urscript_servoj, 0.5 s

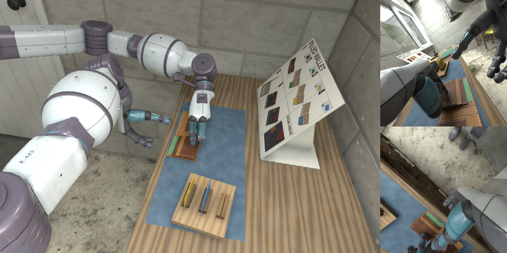R joints 127 14 -93 105 -112 84 92, 733 148 61, 86 6 -50, -51 4 -86, 105, tips 22 -4 154, 30 121 155, 6 122 154. L joints 114 41 -79 69 135 -68 -73, 860 144 30, -3 -34 -94, -2 94 -34, 0, tips 30 -54 100, 26 -60 154, 8 -54 94. Torso joints 279. Base. Camera 817 -443 632, 3 74 -67, 100 1 5
servoj([2.2223, 0.2377, -1.6162, 1.8266, -1.9598, 1.4687, 1.6024]) # right
rq_move(30) # right
set_thumb([0.022, -0.004, 0.154]) # right
set_index([0.030, 0.121, 0.155]) # right
set_middle([0.006, 0.122, 0.154]) # right
servoj([1.9914, 0.7142, -1.3869, 1.2003, 2.3553, -1.1817, -1.2759]) # left
rq_move(255) # left
set_thumb([0.030, -0.054, 0.100]) # left
set_index([0.026, -0.060, 0.154]) # left
set_middle([0.008, -0.054, 0.094]) # left
set_torso([0.279])
set_base([0.000, 0.000, 0.0000])

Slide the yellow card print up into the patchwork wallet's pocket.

servoj([2.2792, 0.2725, -1.6267, 1.8215, -1.8467, 1.5142, 1.2728]) # right
rq_move(113) # right
set_thumb([0.022, 0.017, 0.153]) # right
set_index([0.030, 0.101, 0.155]) # right
set_middle([0.006, 0.101, 0.154]) # right
set_thumb([0.030, -0.055, 0.100]) # left
set_index([0.025, -0.061, 0.154]) # left
set_middle([0.008, -0.054, 0.093]) # left
